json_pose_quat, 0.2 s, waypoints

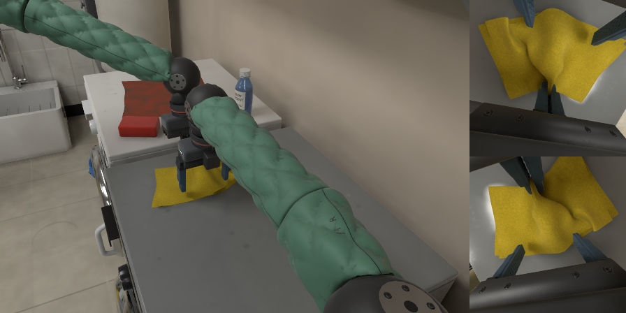R 635 416 33, 0 14 -99, 100 1 0, 96. L 636 520 31, 1 -14 -99, -100 -3 0, 4. Camera 409 -194 560, 36 73 -58, 90 -43 3
{"right": {"position": [0.635, 0.416, 0.033], "rotation": [0.049, -0.701, -0.710, -0.049], "gripper": 0.096}, "left": {"position": [0.636, 0.520, 0.031], "rotation": [0.048, 0.715, -0.696, 0.051], "gripper": 0.004}}

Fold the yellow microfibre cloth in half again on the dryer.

{"right": {"position": [0.635, 0.417, 0.039]}, "left": {"position": [0.636, 0.519, 0.031], "gripper": 0.000}}
